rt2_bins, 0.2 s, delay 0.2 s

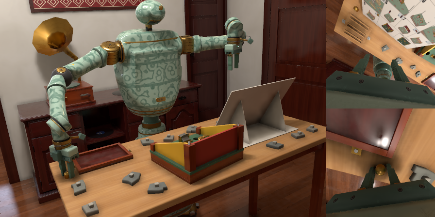R 431 -594 14, 0 0 -100, 86 51 -1, 34. L 390 322 323, 0 0 -100, 37 -93 0, 62. Base. Camera 1493 -716 555, -84 46 -29, 49 87 -6

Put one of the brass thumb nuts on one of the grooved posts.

0 128 128 138 128 128 128 255 128 128 128 128 128 128 111 128 128 128
